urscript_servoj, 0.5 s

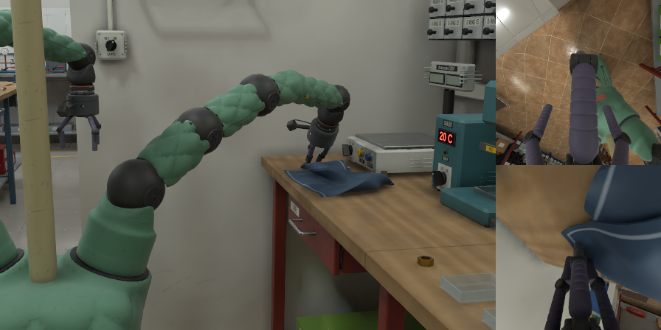R joints 50 41 1 44 19 66 18, 555 -708 901, 52 12 -84, -82 -19 -54, 24. L joints -33 27 11 82 -18 73 40, 493 -49 974, 0 0 -100, 0 -100 0, 102. Torso joints 61. Camera -1183 -184 1269, 96 -18 -21, -18 -98 1
servoj([0.8751, 0.7098, 0.0148, 0.7741, 0.3243, 1.1472, 0.3076]) # right
rq_move(195) # right
servoj([-0.5774, 0.4708, 0.1873, 1.4260, -0.3061, 1.2680, 0.7011]) # left
rq_move(0) # left
set_torso([0.061])

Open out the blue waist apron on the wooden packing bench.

servoj([0.8873, 0.7009, 0.0303, 0.7959, 0.3266, 1.1279, 0.2890]) # right
rq_move(254) # right
servoj([-0.5785, 0.4726, 0.1866, 1.4238, -0.3062, 1.2695, 0.7017]) # left
